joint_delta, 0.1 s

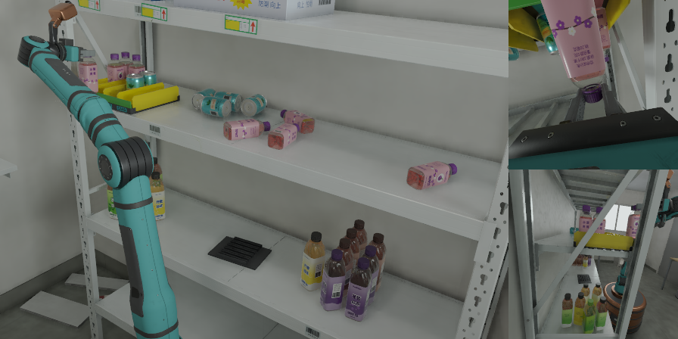R joints -67 8 65 -77 76 70, 531 568 699, 99 -10 -14, 10 100 -1, 30. Base. Camera -874 -625 1043, 85 33 -40, 38 -92 5

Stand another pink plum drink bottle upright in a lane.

R524499533414449546471
